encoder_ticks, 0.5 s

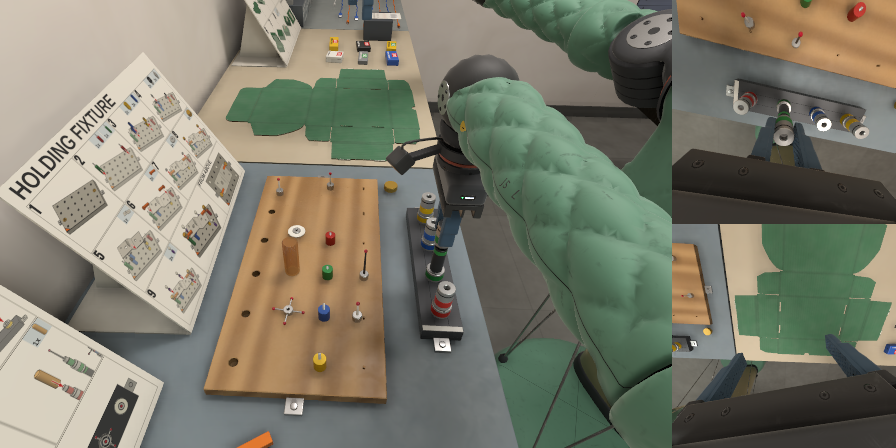R joints 53 90 -26 115 -78 115 -153, 528 -612 273, 0 0 -100, 0 -100 0, 110. L joints 97 27 -89 124 97 -90 82, 543 -52 109, 0 0 -100, -27 -96 0, 24. Torso joints 580. Base. Camera 798 336 516, -17 -72 -67, -98 22 1
2654,3071,1756,3355,1162,3353,313,110,3151,2351,1039,3463,3156,1023,2982,24,580,0,0,2048

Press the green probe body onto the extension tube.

2655,3068,1757,3352,1160,3356,313,110,3142,2350,1021,3464,3138,1038,2981,0,579,0,0,2048
